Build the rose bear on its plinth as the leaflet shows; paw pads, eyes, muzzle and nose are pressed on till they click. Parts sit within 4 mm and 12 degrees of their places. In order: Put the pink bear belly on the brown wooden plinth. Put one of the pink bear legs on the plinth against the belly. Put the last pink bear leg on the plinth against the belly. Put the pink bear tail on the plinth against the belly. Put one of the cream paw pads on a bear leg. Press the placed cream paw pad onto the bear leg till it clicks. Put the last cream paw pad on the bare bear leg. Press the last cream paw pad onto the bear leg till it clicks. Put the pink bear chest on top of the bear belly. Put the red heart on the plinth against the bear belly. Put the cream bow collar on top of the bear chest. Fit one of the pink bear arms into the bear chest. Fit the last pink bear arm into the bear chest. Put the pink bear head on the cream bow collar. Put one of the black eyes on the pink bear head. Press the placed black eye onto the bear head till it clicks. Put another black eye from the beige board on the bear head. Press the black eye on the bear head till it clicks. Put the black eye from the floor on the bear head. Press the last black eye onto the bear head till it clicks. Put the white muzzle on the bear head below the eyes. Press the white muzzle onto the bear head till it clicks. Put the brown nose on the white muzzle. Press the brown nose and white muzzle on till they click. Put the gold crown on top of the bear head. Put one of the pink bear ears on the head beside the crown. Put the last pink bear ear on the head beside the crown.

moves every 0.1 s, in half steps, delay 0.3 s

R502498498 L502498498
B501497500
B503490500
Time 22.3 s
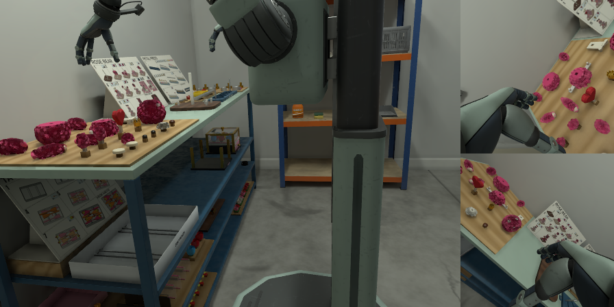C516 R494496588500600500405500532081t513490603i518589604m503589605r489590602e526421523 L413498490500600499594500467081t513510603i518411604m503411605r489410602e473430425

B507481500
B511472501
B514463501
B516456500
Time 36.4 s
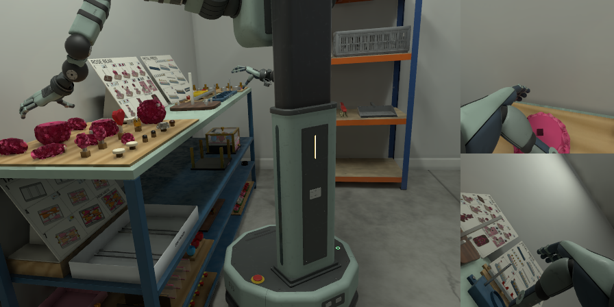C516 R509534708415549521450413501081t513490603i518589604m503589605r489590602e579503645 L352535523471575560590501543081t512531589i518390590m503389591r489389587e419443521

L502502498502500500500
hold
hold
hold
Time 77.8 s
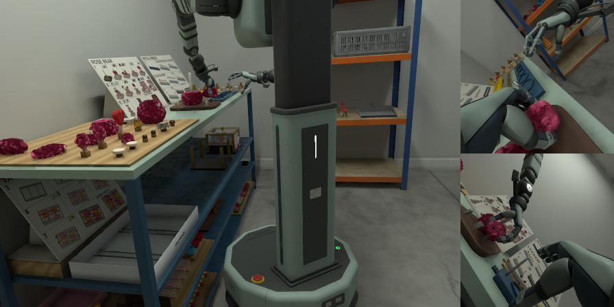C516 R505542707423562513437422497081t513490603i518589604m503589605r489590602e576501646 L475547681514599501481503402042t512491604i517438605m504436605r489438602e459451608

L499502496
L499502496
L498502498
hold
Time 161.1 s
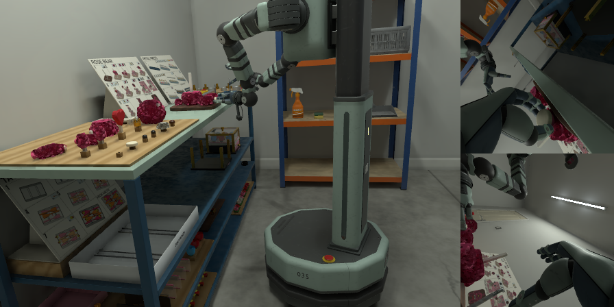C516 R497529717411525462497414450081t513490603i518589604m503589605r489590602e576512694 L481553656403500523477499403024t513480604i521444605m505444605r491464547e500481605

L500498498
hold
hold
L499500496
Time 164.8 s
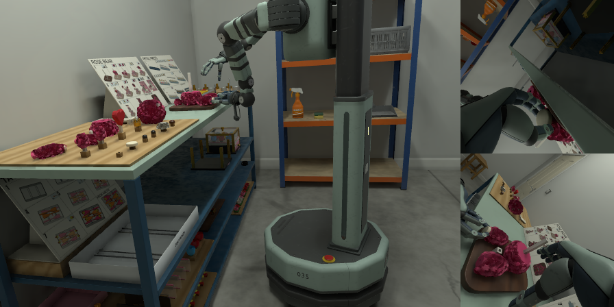C516 R474528694467593487430466437081t513490603i518589604m503590605r489590602e557456694 L478553657403500523477499403023t513480604i521444605m505444605r491464547e501481605

R469522472507504476500
R482528482503502485500
R492530490
R499528494502500500500
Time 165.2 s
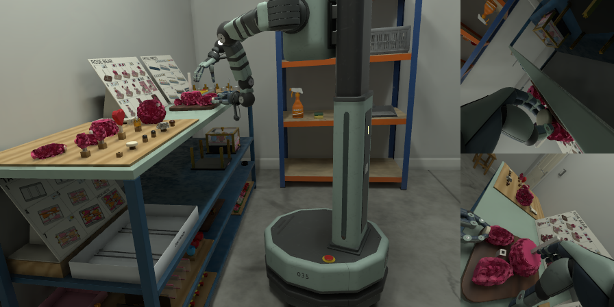C516 R466532687489599495423488438081t513490603i518589604m503590605r489590602e547456685 L478553656403500523477499403024t514480604i520444605m505444605r491464547e501481605

R502522498
R503514495
R503506495500500500500 Lt501473490
hold
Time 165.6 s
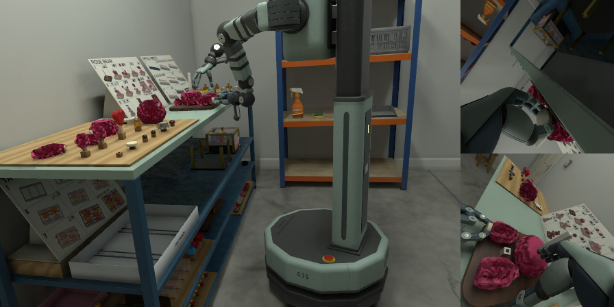C516 R465539686494600496422493438081t513490603i518589604m503590605r489590602e544463682 L478553657403500523477499403024t515480604i519444605m505444605r491464547e501481605

hold
hold
hold
R501498496
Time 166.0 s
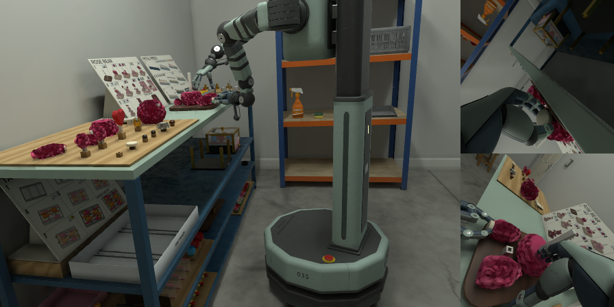C516 R465540686494600496422493438081t513490603i518589604m503590605r489590602e544464682 L478553657403500523477499403024t514480604i519444605m505444605r491464547e500481605

hold
R501498494
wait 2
R502502498
R502506498
R503508497
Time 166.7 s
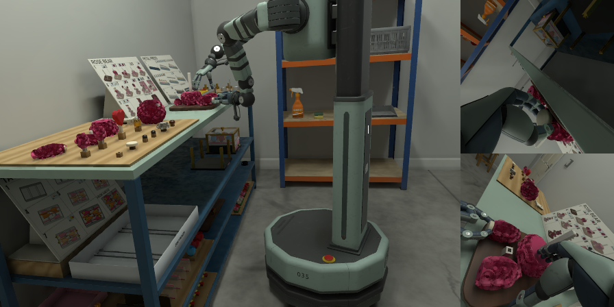C516 R465540686494600496422493438081t513490603i518589604m503590605r489590602e544464682 L478553657403500523477499403024t514480604i519444605m505444605r491464547e501481605

R503506497 Lt500473490
R503508497
hold
hold
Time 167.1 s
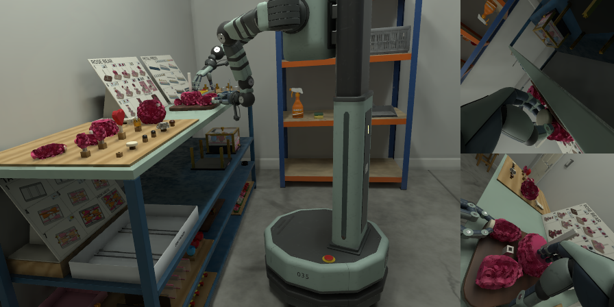C516 R465541686494600496422492438081t513490603i518589604m503590605r489590602e544465682 L478553657403500523477499403024t514480604i519444605m505444605r491464547e501481605

R501510496
Rm500499501
L498498498
R503510497 L496498499
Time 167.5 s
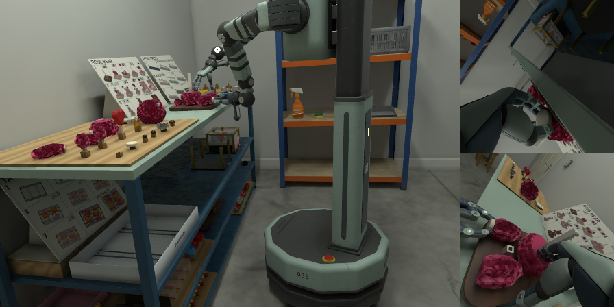C516 R465541686493600495422492438081t513490603i518589604m504590605r489590602e544466682 L478553656403500523477499403024t513480604i519444605m505444605r491464547e501481605

hold
Rm499499501 L494500499
hold
L492498500
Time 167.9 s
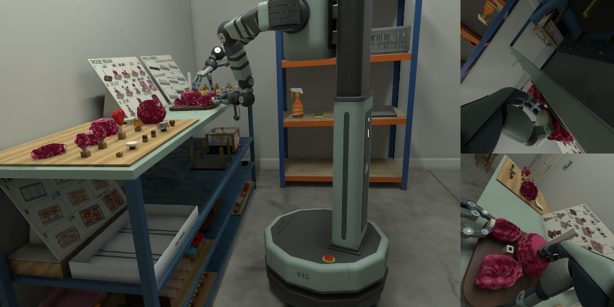C516 R465541686492600495422491438081t513490603i518589604m504590605r489590602e544466682 L478553657403500523477499403024t512480604i519444605m505444605r491464547e501481605

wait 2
R501512496 L491498498
R503514495 L489498496
Rm500498502
R502514498 L487498499
L485498499
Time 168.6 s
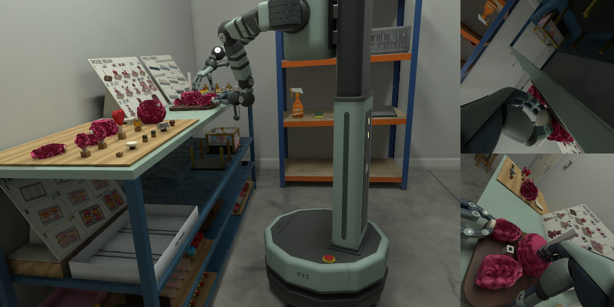C516 R465541686492600495422491438081t513490603i518589604m503590605r489590602e544467682 L478553657403500523477499403024t512480604i519444605m505444605r491464547e501481605

hold
Rm500496501
hold
hold
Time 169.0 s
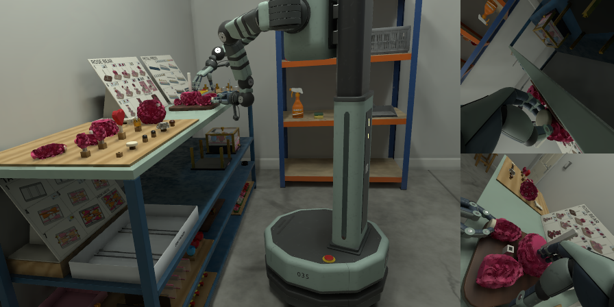C516 R465542686491599495422490438081t513490603i518589604m503591605r489590602e544467683 L477553656403500523476499403024t512480604i519444605m505444605r491464547e501480605

L491498498
Rm501495502 L495500497
L499500496t503473490m500513495
L503500495
L505500497
L505498497
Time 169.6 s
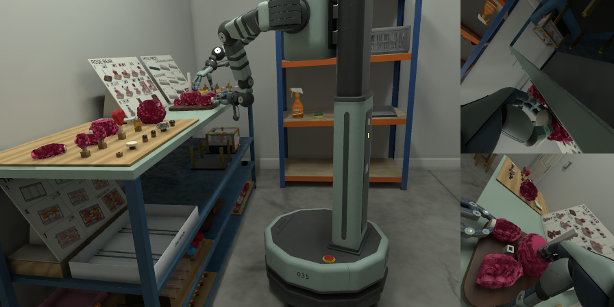C516 R464542686491599495422490438081t513490603i518589604m503591605r489590602e544467683 L477553656403500523477499403024t512480604i519444605m505444605r491464547e501480605

L503498497
Rm499496501 L502500498
hold
hold
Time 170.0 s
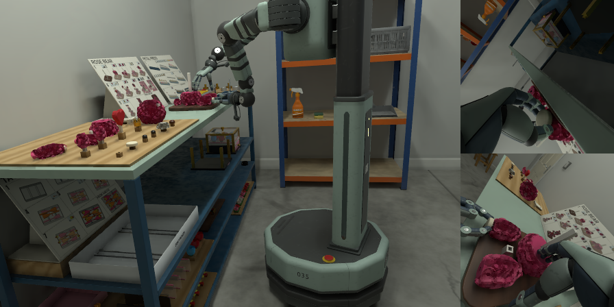C516 R464542686491599495422490438081t513490603i518589604m504590605r489590602e544467683 L478553656403500523477499403024t512480604i519444605m506444605r491464547e500481605

R505514497 L498500498
L496500499
L496498499
Rm500495502 L496498501
hold
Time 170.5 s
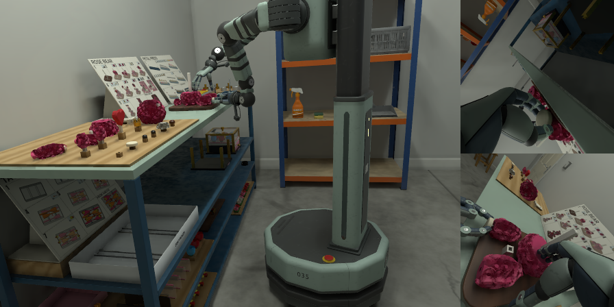C516 R464542686491599495422490438081t513490603i518589604m503590605r489590602e544467683 L478553656403500523477499403024t512480604i519444605m506444605r491464547e500481605

hold
L500500498
hold
hold
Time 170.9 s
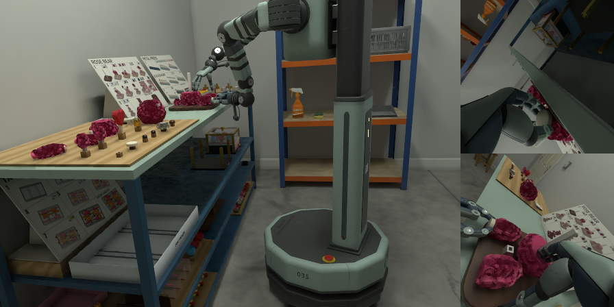C516 R464542686491599495422490438081t513490603i518589604m503590605r489590602e544467683 L477553656403500523477499403024t512480604i519444605m506444605r491464547e500481605

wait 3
Rm500494502
hold
Lt504473490
hold
Lt502486497i499507498m500507498
Lt499500500i500501500m500500501
Lt499500500i500499500m500499500
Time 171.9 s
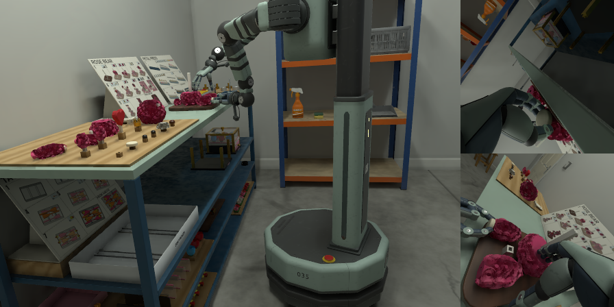C516 R464542686491599495422490438081t513490603i518589604m503590605r489590602e544467683 L477553656403500523477499403024t513480604i519444605m506444605r491464547e500481605

Lt499500500
L498500498t499500499i500499499m500499499
Li500499500m500499500
Lt500503499i500496500m500496500
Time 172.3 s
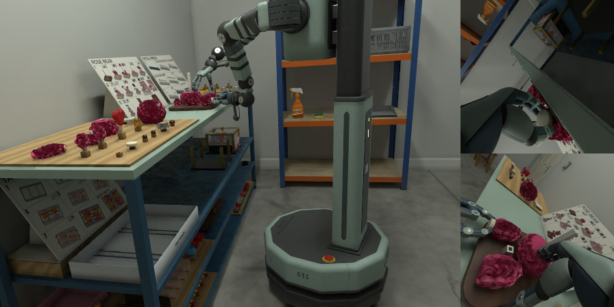C516 R464542686491599495422490438081t513490603i518589604m503590605r489590602e544467683 L478553656403500523477499403027t513482605i520443606m505443606r491464547e500481605

Lt500503500m500496500
L504500499i500498500m500497500
Rm501494502 L510498498t500500501m500499500r500501504
L513498495m500501500
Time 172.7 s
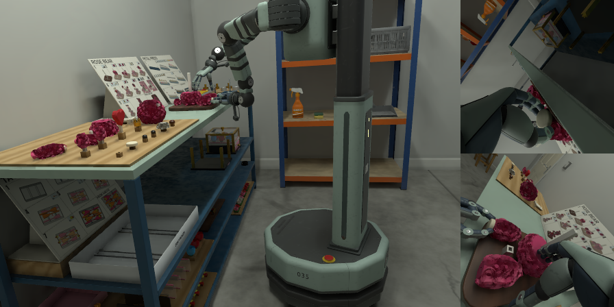C516 R464542686491599495422490438081t513490603i518589604m503590605r489590602e544467683 L477553656403500523477499403030t512483604i520441605m506440605r491464547e501481605

L515500493t500498500r500500505
L511500494r500501505
Rm500494501
Lt500499500r500501503
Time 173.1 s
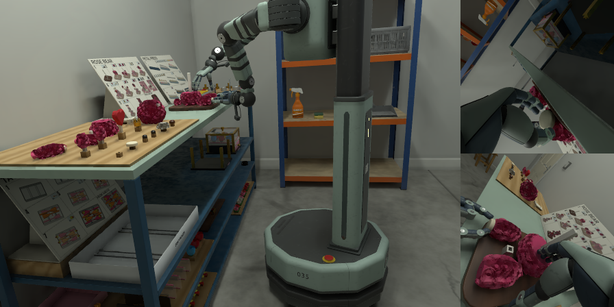C516 R464541686491599495422490438081t513490603i518589604m504590605r489590602e544467683 L479553656403500523477499403034t512485604i520439605m506438605r491465550e500481605

hold
hold
Lt500498500i500503500m500503500
Lt500496500i500505500m500505500
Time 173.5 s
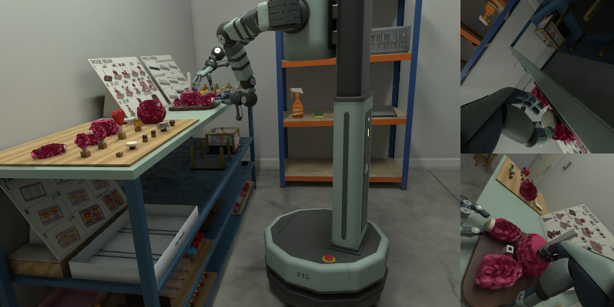C516 R464542686491599495422490438081t513490603i518589604m504590605r489590602e544467683 L481553655403500523477499403032t512483604i520439605m506439605r491466555e500482605

Lt500496500m500505500
Rm500494502 Lt500496500i500505500m500505500
Lt500496500i500505500m500505500
Li500505500m500505500
Lt500496500i500505500m500505500
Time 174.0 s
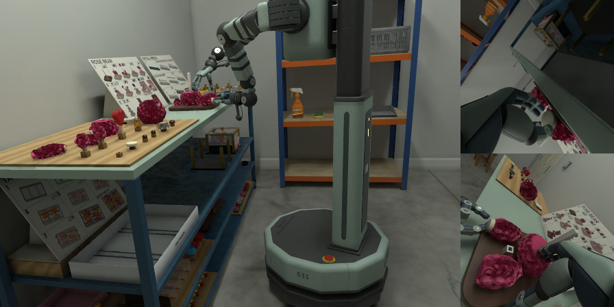C516 R464542686491599495422490438081t513490603i518589604m503590605r489590602e544467683 L481553655403500523477499403024t513480604i520443605m506443605r491466555e500482605

Lt500496500i500505500m500505500
Lt500496500i500505500m500505500
Lt500496500i500505500m500505500
Rm500494502 Lt500496500i500505500m500505500
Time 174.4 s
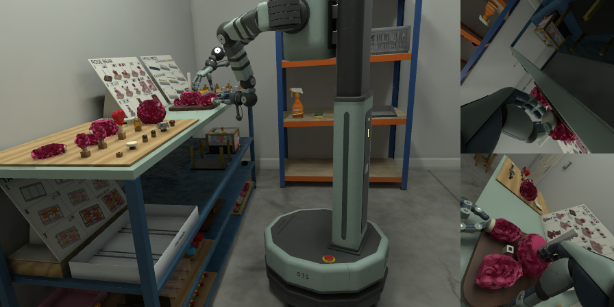C516 R464542686491599495422490438081t513490603i518589604m503590605r489590602e544467683 L481553655403500523477499403014t513476604i520449605m506449605r491466555e500482605

Lt500496500i500506500m500505500
Lt500496500
Lt500496500
Lt500496500
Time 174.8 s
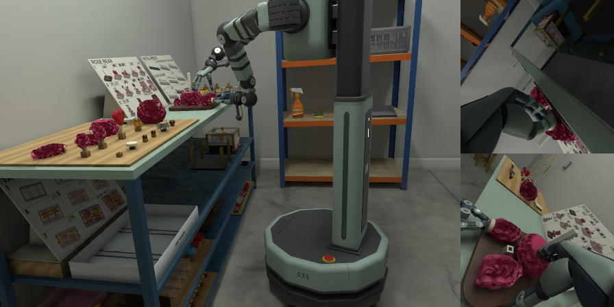C516 R464542686491599495422490438081t513490603i518589604m503590605r489590602e544467683 L481553655403500523477499403004t513471604i520455606m506455606r491466555e500482605

Lt500496500
Lm500501500
Lt500493497i499504498m499504498
Lt502484493i498508496m499508495r500500498
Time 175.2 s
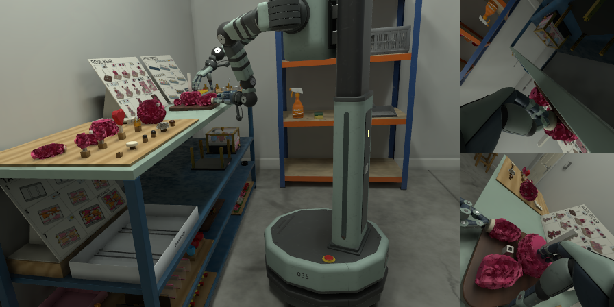C516 R464542686491599495422490438081t513490603i518589604m503590605r489590602e544467683 L481553655403500523477499403000t513467605i520458606m506458606r491466555e500482605

L498500500t503475487i496513494m498512492
L496500501t503475487i496512494m499512492r500500498
L496500499m498511493r500500498
L496500499r500500498
